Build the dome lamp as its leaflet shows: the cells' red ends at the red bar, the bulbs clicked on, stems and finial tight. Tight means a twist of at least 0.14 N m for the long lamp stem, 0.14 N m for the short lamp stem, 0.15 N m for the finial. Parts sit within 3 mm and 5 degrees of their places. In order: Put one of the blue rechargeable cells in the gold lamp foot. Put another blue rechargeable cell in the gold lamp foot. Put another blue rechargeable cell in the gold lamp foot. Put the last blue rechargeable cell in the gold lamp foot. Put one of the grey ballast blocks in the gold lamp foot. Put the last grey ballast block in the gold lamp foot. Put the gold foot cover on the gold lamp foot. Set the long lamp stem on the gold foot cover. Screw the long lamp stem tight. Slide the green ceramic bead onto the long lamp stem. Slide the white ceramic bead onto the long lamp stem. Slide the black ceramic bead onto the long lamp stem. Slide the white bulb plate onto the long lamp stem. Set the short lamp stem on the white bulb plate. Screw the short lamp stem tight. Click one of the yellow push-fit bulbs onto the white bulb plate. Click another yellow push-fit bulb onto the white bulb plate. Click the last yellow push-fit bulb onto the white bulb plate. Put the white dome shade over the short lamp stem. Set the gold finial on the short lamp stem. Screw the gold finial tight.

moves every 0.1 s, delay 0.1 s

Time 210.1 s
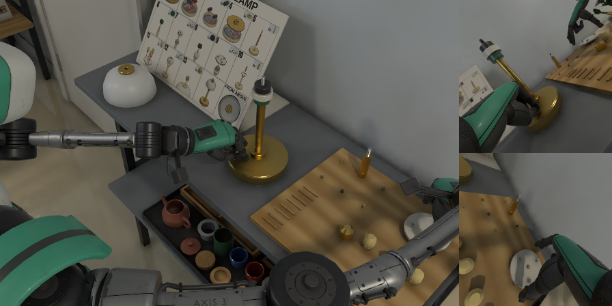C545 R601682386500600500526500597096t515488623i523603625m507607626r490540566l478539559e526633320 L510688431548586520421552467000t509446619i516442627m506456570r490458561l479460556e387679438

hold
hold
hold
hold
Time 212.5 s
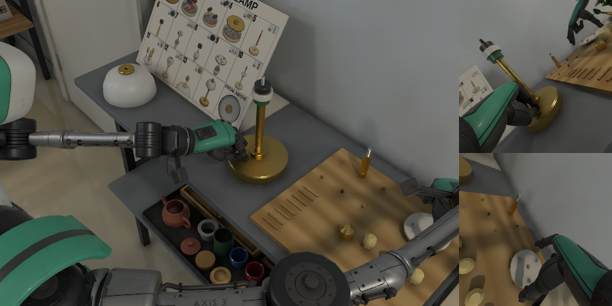C545 R600682386500600500525500597096t515488623i523604625m507607626r490540566l478539559e526633320 L510688431548586520421552467000t509446619i516442627m506456570r490458561l479460556e387679438

R502505502
R502508501
R502512501
R502514501
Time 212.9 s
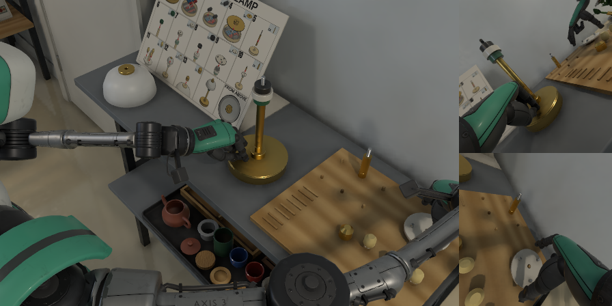C545 R600683386500600500525500597096t515488623i523604625m507607626r490540566l478539559e526633320 L510688431548586520421552467000t509446619i516442627m506456570r490458561l479460556e387679438

R502512501
R502509501
hold
R502504501
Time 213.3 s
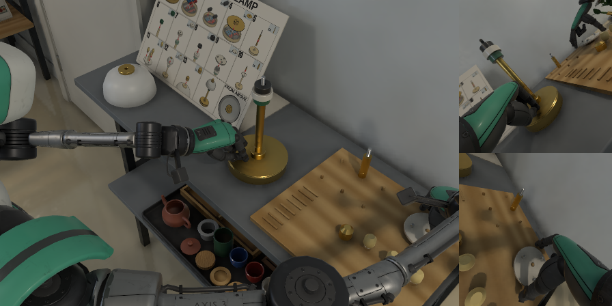C545 R600687385500600500526500597096t515488623i523604625m507607626r490540566l478539559e526635319 L510688431548586520421552467000t509446619i516442627m506456570r490458561l479460556e387679438

Re500496500
hold
hold
hold
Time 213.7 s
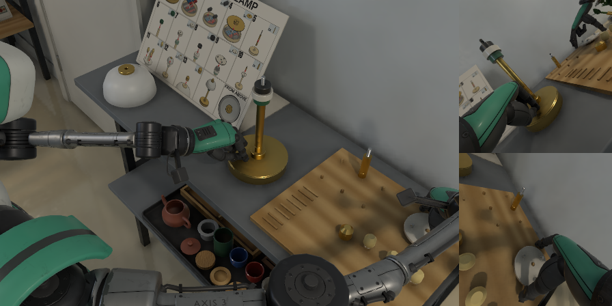C545 R600687385500600500525500597096t515488623i523604625m507607626r490540566l478539559e526634319 L510688431548586520421552467000t509446619i516442627m506456570r490458561l479460556e387678438

hold
hold
hold
hold
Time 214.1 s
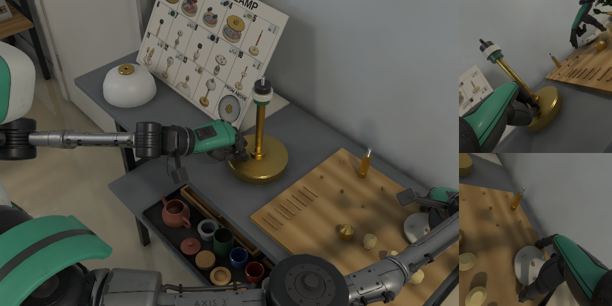C545 R600687385500600500526500597096t515488623i523604625m507607626r490540566l478539559e526634319 L510688431548586520421552467000t509446619i516442627m506456570r490458561l479460556e387679438

hold
hold
hold
hold
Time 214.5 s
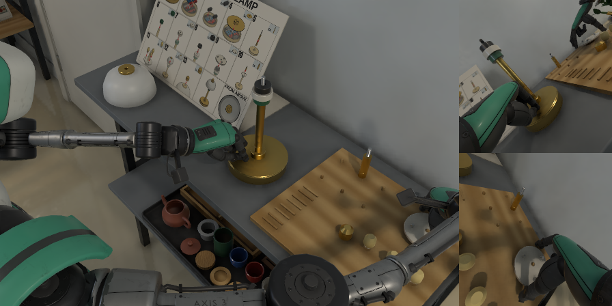C545 R600687385500600500526500597096t515488623i523604625m507607626r490540566l478539559e526634319 L510688431548586520421552467000t509446619i516442627m506456570r490458561l479460556e387679438

hold
hold
hold
hold
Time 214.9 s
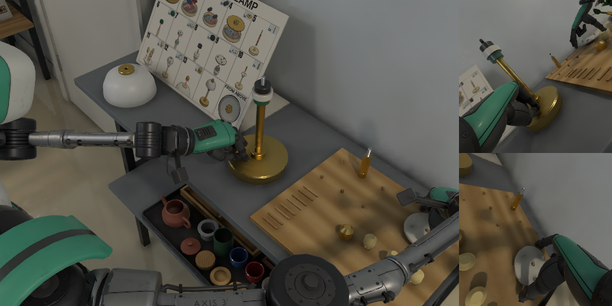C545 R600687385500600500526500597096t515488623i523604625m507607626r490540566l478539559e526634319 L510688431548586520421552467000t509446619i516442627m506456570r490458561l479460556e387679438

hold
hold
hold
Rt500510502i500495501m500495500
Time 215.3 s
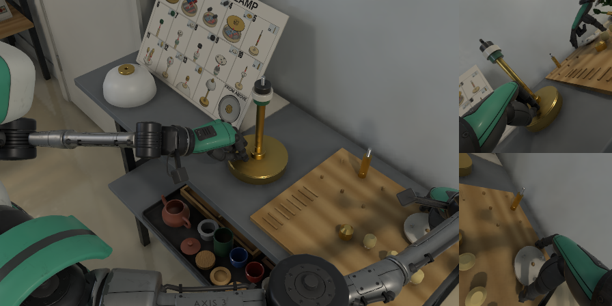C545 R600687385500600500526500597096t515488623i523605625m507607626r490540566l478539559e526634319 L510688431548586520421552467000t509446619i516442627m506456570r490458561l479460556e387679438

R502502502499499500500i500495501
Rt500509501
R502502502500501501500t500505500i501501499m500496500
Rt500499500i501507498m500496500
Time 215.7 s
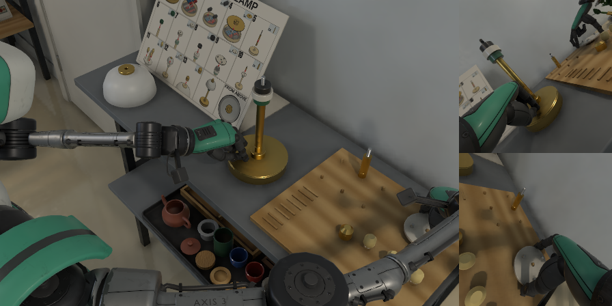C545 R601687385501600500525500597088t515496624i523597627m507602626r490540566l478539559e526634320 L510688431548586520421552467000t509446619i516442627m506456570r490458561l479460556e387679438

Rm500496500
Rm500495500
Rm500495500
Rm500495500
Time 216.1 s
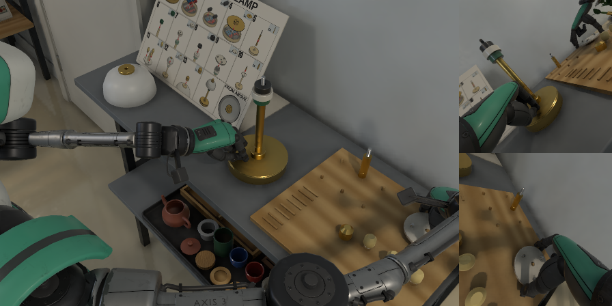C545 R600687385500600500526500597089t515495624i524602626m507596625r490540566l478539559e526634320 L510688431548586520421552467000t509446619i516442627m506456570r490458561l479460556e387679438

Rm500495500
R502499502m500495500
R502495502t500503501i500501500m500499500
R501488502t500510502i500498501m500496500r500500498l500500498
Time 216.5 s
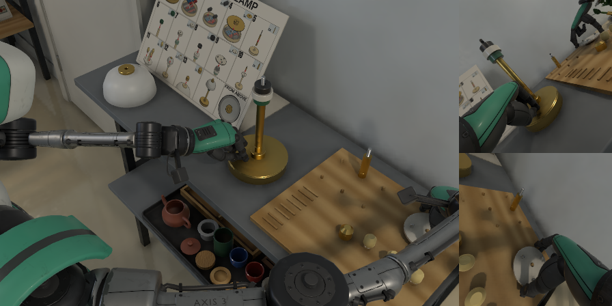C545 R601686385500600500526500597087t515495625i524602626m506593626r490540566l478539559e526634320 L510688431548586520421552467000t509446619i516442627m506456570r490458561l479460556e387679438

R500482502t500516502i499494502m500494500r500500497l501500497
R495477506t500515501m500493500
R488475511t500511500i500495501m500495499r500500497l501501497
R478474518499499500500t500507499i500496500m500496499r500500497
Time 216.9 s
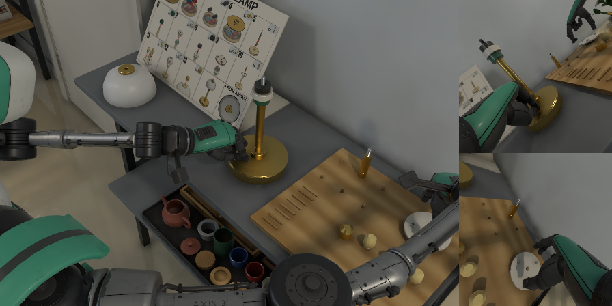C545 R598677387500600500526500597066t515511626i523596627m506587626r490540563l479539557e527631318 L510688431548586520421552467000t509446619i516442627m506456570r490458561l479460556e387679438

R470475523t500490498i501503498m500496500r500500503l500500503
R465475527500498500500t500492498i500503498m500495500
R463475528t500496499i500502499m500495501e499487492
R463475529500498501500i500497499m500495500r500500502
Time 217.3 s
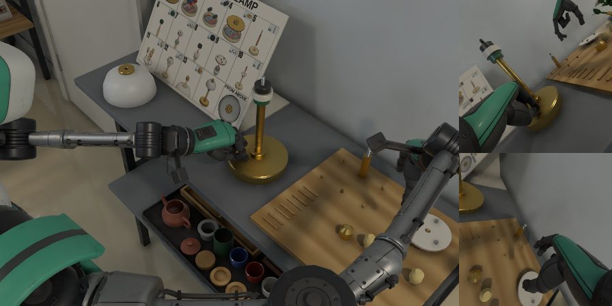C545 R584665396501600500524500597068t515506625i524597626m506581625r490540565l479539559e526627311 L510688431548586520421552467000t509446619i516442627m506456570r490458561l479460556e387679438

R462476529t500504500i500496500m500495500
R462476529t500504500i500496500m500495500
R463475529500498501500t500504500i500495500m500495500
R463475529t500504500m500495500e499485513
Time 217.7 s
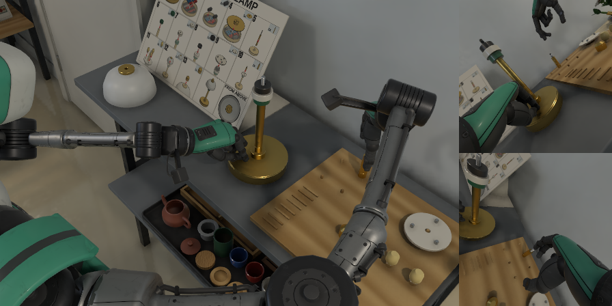C545 R566653408500600500522500598058t515510625i523592626m506575625r490540566l479539559e526622312 L510688431548586520421552467000t509446619i516442627m506456570r490458561l479460556e387679438

R463475529t500504500i500496500m500495500
R463475528500499500500i500495500m500495500
R463475529500498500500t500504500i500495500m500495500
R463475529499498501500t500504500i500495500m500495500
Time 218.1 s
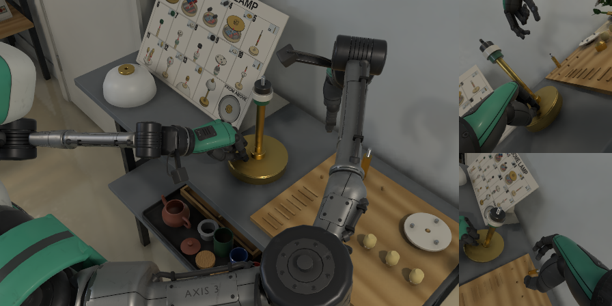C545 R547639421501600500519500598047t515515625i523585625m506568625r490540566l479539559e525614320 L510688431548586520421552467000t509446619i516442627m506456570r490458561l479460556e387679438

R463476529499498501500t500504500i500495500m500495500e493483523
R462480529t500504500i500495500m500495500e492483522
R463485529500499500500t500504500i500495500m500495500e492487524
R469493525500498500500t500505500i500495500m500495500e493491520
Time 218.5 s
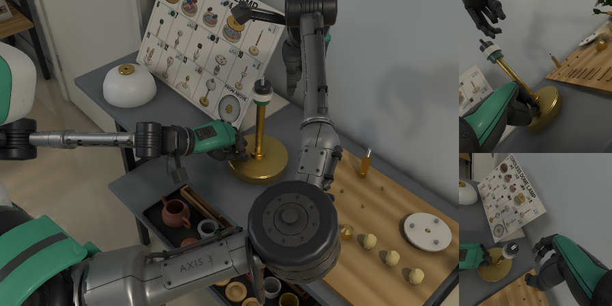C545 R531630431500600500518500598038t515519625i523580625m506563625r490540566l479539559e522609328 L510688431548586520421552467000t509446619i516442627m506456570r490458561l479460556e387679438

R477501519t500505500i500495500m500495500
R487506512t500505500i500495500m500495500
R496508507t500505500i500495500m500495500
R501506504t499505500i500495500m500495500
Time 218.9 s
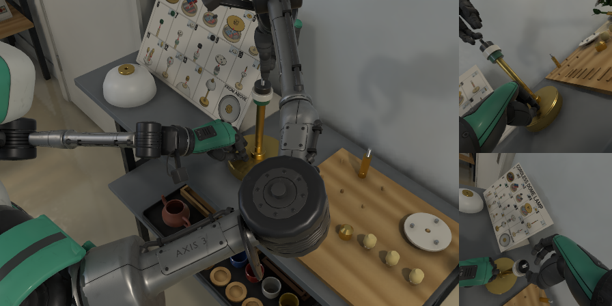C545 R521630438500600499516501599026t516525625i523574625m506557625r490540566l479539559e520606334 L510688431548586520421552467000t509446619i516442627m506456570r490458561l479460556e387679438

Rt499505500i500495500m500495500
Rt500505500i500495500m500496500
Rt500505500i500495500
Rt500506500i500495500
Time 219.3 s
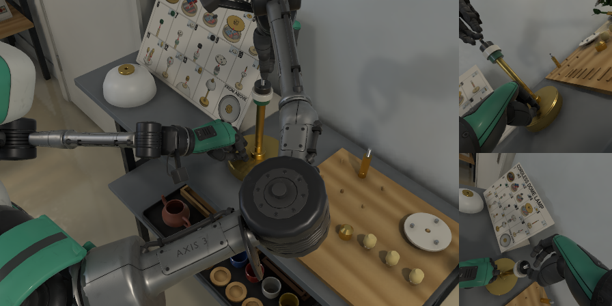C545 R521631438500600500516500599014t515531625i523568625m506551626r490540566l479539559e520607334 L510688431548586520421552467000t509446619i516442627m506456570r490458561l479460556e387679438

Rt500506500i500495500
Rt500506500i500495500
Rt500506500i500495500
Rt500506500i500494500
